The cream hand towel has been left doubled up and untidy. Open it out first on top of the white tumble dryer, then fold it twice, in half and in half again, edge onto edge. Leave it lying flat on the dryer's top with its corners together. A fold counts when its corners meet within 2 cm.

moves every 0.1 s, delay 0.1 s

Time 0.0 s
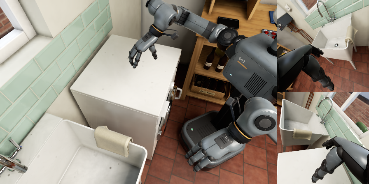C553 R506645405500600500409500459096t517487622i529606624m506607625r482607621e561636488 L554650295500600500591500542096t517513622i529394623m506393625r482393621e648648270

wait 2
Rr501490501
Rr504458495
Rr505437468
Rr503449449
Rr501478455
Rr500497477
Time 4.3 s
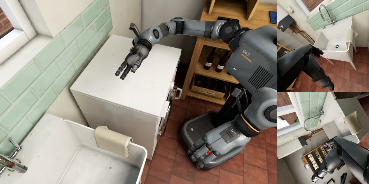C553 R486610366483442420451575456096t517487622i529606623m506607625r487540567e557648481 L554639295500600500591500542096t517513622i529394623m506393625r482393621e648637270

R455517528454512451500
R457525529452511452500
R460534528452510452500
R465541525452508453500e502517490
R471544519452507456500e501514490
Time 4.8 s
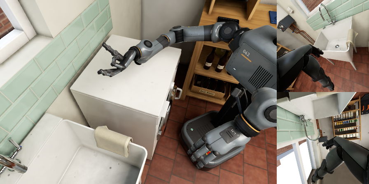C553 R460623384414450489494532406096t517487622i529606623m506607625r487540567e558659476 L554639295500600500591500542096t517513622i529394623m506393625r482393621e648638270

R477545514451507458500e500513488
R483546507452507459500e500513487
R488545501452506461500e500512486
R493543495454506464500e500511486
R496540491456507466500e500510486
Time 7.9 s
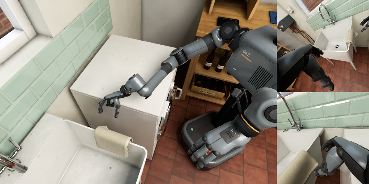C553 R457699364475571434406500535070t517503624i527589625m506591625r487540567e559678447 L554639295500600500591500542096t517513622i529394623m506393625r482393621e648638270

R496515490t500511500i500495500m500495500r500500499
R496514489t500505500i500497500r500500499
R496513490m500495500r500500501
R496513489t500506500i500496500m500496500r500501500
R496512489t500499500i500499500m500499500r500500501
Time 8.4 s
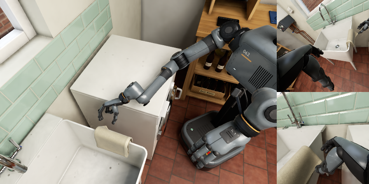C553 R454708358475571434406500535054t517512624i527582625m506583625r487540567e559678438 L554639295500600500591500542096t517513622i529394623m506393625r482393621e648638270

R496513489t500499500
R496512489
R496510489
R498507493
hold
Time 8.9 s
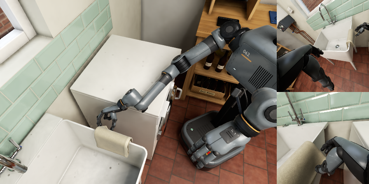C553 R452714352475571434406500535055t517511624i527582625m506583625r487540567e559677430 L554639295500600500591500542096t517513622i529394623m506393625r482393621e648638270

hold
R500500501
hold
Rt500504500i500496500m500496500
Rt500505500i500495500m500495500
Rm500495500
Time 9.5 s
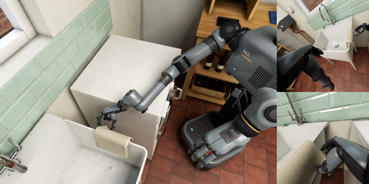C553 R452714352475571434406500535054t517512624i527581625m506582625r487540567e559676429 L554639295500600500591500542096t517513622i529394623m506393625r482393621e648638270

Rt500504500i500495500m500495500
Rt500504500i500495500m500495500
Rt500504500i499495500m500495500
Rt500504500i499494500m500495500
Rt500504500i499494500m500495500
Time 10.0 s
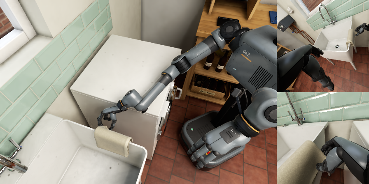C553 R452714352475571434406500535037t517519624i526572625m506573625r487540567e559676429 L554639295500600500591500542096t517513622i529394623m506393625r482393621e648638270

Rt500504500i499494500m500495500
Rt500504500i499494500m500495500
Rt500505500i499494500m500495500
Rt500505500i499494500m500495500
Rt500505500i499494500m500495500
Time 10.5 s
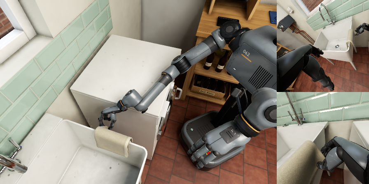C553 R452714352475571434406500535024t517524624i525564625m506566625r487540567e559676429 L554639295500600500591500542096t517513622i529394623m506393625r482393621e648638270

Rt500505500i499494500m500495500
Rt500505500i499493500m500495500
Rt500505500i499493500m500494500
Rt499505500i499493499m500494500
Rt499506500i499493499m500494500
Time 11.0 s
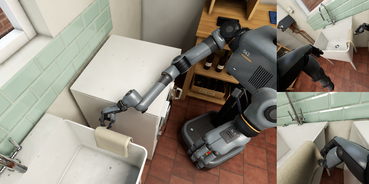C553 R452714352475571434406500535007t517532624i524554626m506557625r487540567e559676429 L554639295500600500591500542096t517513622i529394623m506393625r482393621e648638270

Rt500506500m500494500
Rt500508499m500494499
Rt501507499m500498499
Rt502519494i499489496m500492496r500500498
Rt503530488i499484493m500487493r500500497
Rt504535484i498480491m500485491r500500497
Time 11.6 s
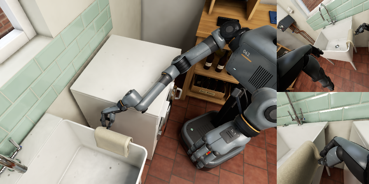C553 R452714352475571434406500535001t517534625i524552625m506551625r487540567e559676429 L554639295500600500591500542096t517513622i529394623m506393625r482393621e648638270

Rr500500497
Rr500500497
Rr500500497
Rr500500497
Rr500500497
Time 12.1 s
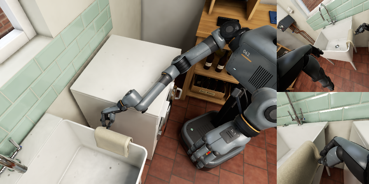C553 R452714352475571434406500535000t516535624i524552625m506550625r487540561e559676429 L554639295500600500591500542096t517513622i529394623m506393625r482393621e648638270

R500498499
R499491498r500501498
R499482496r500501498
R498475494e493490502 L501500500
R497469493r500501499
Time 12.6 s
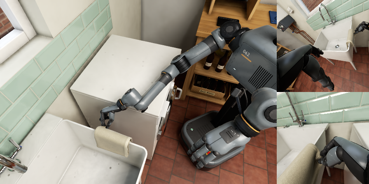C553 R452709351475571434406500535000t516535624i524552625m506550625r487541558e559676429 L554639295500600500591500542096t517513622i529394623m506393625r482393621e648638270

R498467494
R500467495r500501499
R502465497501499501500
R505461500502499503500
R508458502503499504500
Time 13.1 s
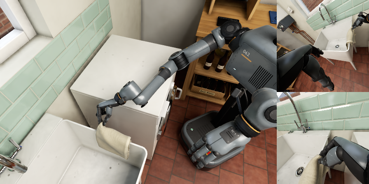C553 R452689348474571435406498534000t516535624i524552625m506550625r486542556e554670431 L554639295500600500591500542096t517513622i529394623m506393625r482393621e648638270

R510456505503499504500e494492513
R512455505503499504500e493490513
R512455505503499504500e494490511
R511457505503499503500e494490507
R511456505503499504500e494489506
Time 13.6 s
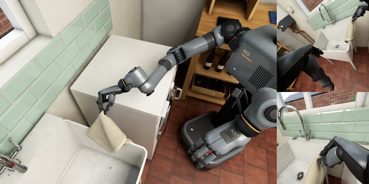C553 R457667351470573438406489533000t516536624i524552625m506550625r486542556e552666436 L554639295500600500591500542096t517513622i529394623m506393625r482393621e648637270

R511455505503499504500e493486505
R511456505503499504500
R511455504503499504500
R511455505503499504500
R512455505503499504500
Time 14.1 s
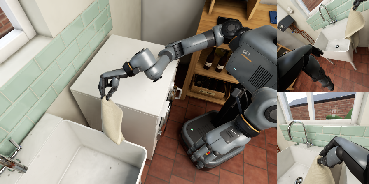C553 R463642353465574442407480531000t516536624i524552625m506550625r486542556e548659439 L554639295500600500591500542096t517513622i529394623m506393625r482393621e648637270

R512456505503499504500e493479502
R511456505503499504500
R511456505503499504500
R511456504503499504500
R511455504504499504500
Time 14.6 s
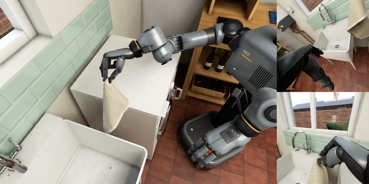C553 R469618356461574445408472528000t517536624i524552625m506550624r486542556e545648438 L554639295500600500591500542096t517513622i529394623m506393625r482393621e648637270

R511456504504498504500
R510458504503496506500
R508465503504492508500e498484505
R506470502505489510500e498486510
R505472502505487511500
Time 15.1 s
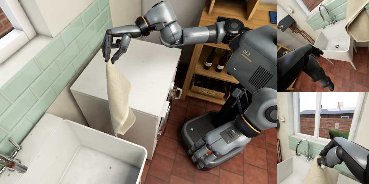C553 R474596358457574448410459517000t517536624i524552625m506550624r486542556e543637437 L555639295500600500591500542096t517513622i529394623m506393625r482393621e648637270

R505472502505486510500
R505472501505486510500
R506471501505486511500
R506471501505486511500
R505472501505487511500
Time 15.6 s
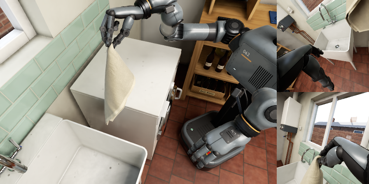C553 R477579358457570443421440486000t517536624i524552625m506549624r486542556e543630442 L554639295500600500591500542096t517513622i529394623m506393625r482393621e648638270

R504475501505488510500
R503479501504490508500
R503484501502492506500
R502490501502495504500
R501494500
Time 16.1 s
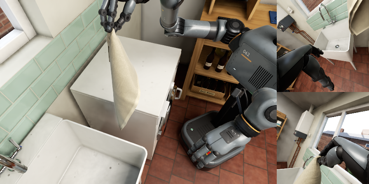C553 R479569359457568441434432469000t517536624i524552625m506549624r486542556e543625443 L554639295500600500591500542096t517513622i529394623m506393625r482393621e648638270

hold
hold
hold
hold
hold
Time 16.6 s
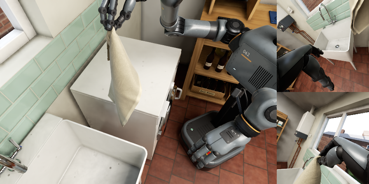C553 R479568359457568441434432469000t517536624i524552625m506549624r486542556e543624443 L554639295500600500591500542096t517513622i529394623m506393625r482393621e648638270

hold
hold
hold
hold
hold
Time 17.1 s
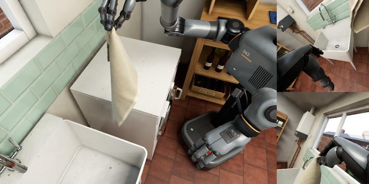C553 R479569359457568441434432469000t517536624i524552625m506549624r486542556e543624443 L554639295500600500591500542096t517513622i529394623m506393625r482393621e648638270

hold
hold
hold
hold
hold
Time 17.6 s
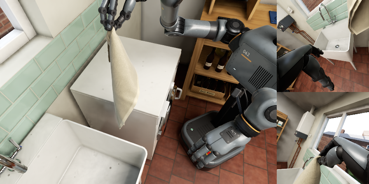C553 R479569359457568441434432469000t517536624i524552625m506549624r486542556e543624443 L554639295500600500591500542096t517513622i529394623m506393625r482393621e648638270

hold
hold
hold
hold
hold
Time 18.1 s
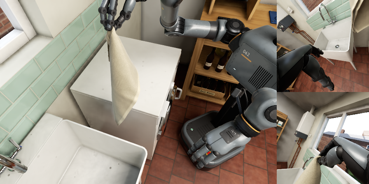C553 R479568359457568441434432469000t517536624i524552625m506549624r486542556e543624443 L554639295500600500591500542096t517513622i529394623m506393625r482393621e648638270

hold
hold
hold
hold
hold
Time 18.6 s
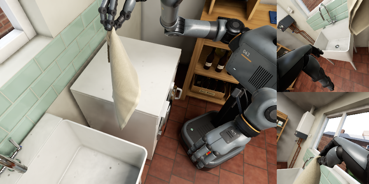C553 R479568359457568441434432469000t517536624i524552625m506549624r486542556e543624443 L554639295500600500591500542096t517513622i529394623m506393625r482393621e648638270

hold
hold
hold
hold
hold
